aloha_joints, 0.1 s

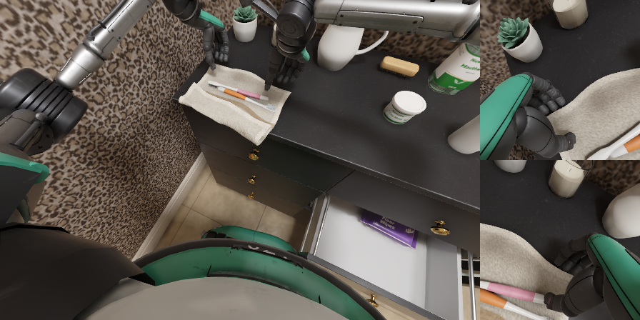R joints 102 18 -99 89 66 -74 98, 554 42 898, -12 23 -97, 94 -29 -19, 44, tips 15 18 125, 21 76 125, 4 76 126, -12 77 121, -28 79 109. L joints 65 42 -45 82 65 -77 15, 611 215 894, -22 -12 -97, -95 27 18, 43, tips 15 -18 124, 21 -76 125, 4 -76 126, -13 -77 122, -27 -79 110. Torso joints 221. Base. Head 14 55. Camera 132 17 1249, 42 14 -89, 24 -97 -4
[1.138, 0.727, -0.789, 1.426, 1.133, -1.346, 0.261, 0.45, 0.015, -0.018, 0.124, 0.021, -0.076, 0.125, 0.004, -0.076, 0.126, -0.013, -0.077, 0.122, -0.027, -0.079, 0.110, 1.773, 0.316, -1.725, 1.560, 1.146, -1.284, 1.716, 0.45, 0.015, 0.018, 0.125, 0.021, 0.076, 0.125, 0.004, 0.076, 0.126, -0.012, 0.077, 0.121, -0.028, 0.079, 0.109, 0.221, 0.000, 0.000, 0.000, 0.243, 0.961]

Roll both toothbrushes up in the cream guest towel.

[1.178, 0.681, -0.816, 1.343, 1.141, -1.414, 0.236, 0.45, 0.015, -0.017, 0.124, 0.021, -0.076, 0.125, 0.004, -0.075, 0.125, -0.013, -0.077, 0.122, -0.027, -0.078, 0.109, 1.747, 0.310, -1.707, 1.516, 1.203, -1.288, 1.684, 0.46, 0.015, 0.017, 0.125, 0.021, 0.075, 0.125, 0.004, 0.077, 0.126, -0.012, 0.076, 0.121, -0.028, 0.078, 0.109, 0.221, 0.000, 0.000, 0.000, 0.242, 0.959]
